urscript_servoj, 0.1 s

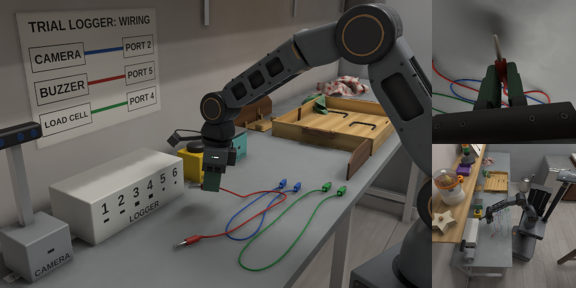R joints 67 27 99 6 49 -35, 262 -443 65, 11 -5 -99, -59 -81 -2, 12. Torso joints 455. Base. Camera 753 266 481, -54 -77 -34, -81 58 0
servoj([1.1734, 0.4774, 1.7215, 0.1052, 0.8522, -0.6039])
rq_move(221)
set_torso([0.455])
set_base([0.000, 0.000, 0.0000])

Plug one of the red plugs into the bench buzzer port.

servoj([1.2754, 0.4713, 1.7005, 0.0733, 0.8627, -0.4331])
rq_move(254)
set_base([0.000, 0.000, 0.0004])
